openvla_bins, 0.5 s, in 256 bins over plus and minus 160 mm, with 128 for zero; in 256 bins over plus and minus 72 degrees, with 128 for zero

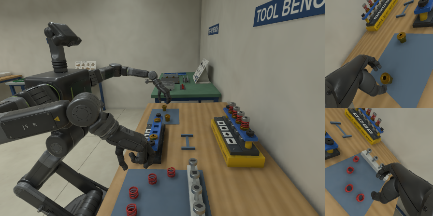R -80 168 531, 4 94 35, 97 -11 20, 44, tips 15 17 124, 24 76 125, 7 76 125, -10 41 67, -21 40 59. L 12 -49 1395, 4 94 35, -83 -16 54, 52, tips 15 -13 124, 24 -81 125, 6 -80 125, -9 -40 66, -21 -39 59. Base. Camera 1359, -4 -94 -35

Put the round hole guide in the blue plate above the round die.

128 128 128 128 128 128 117 128 128 128 128 128 128 128 128 128 128 128 128 128 128 128 129 135 131 128 128 128 139 128 128 128 128 128 128 128 128 128 128 128 128 128 128 128 128 128 128
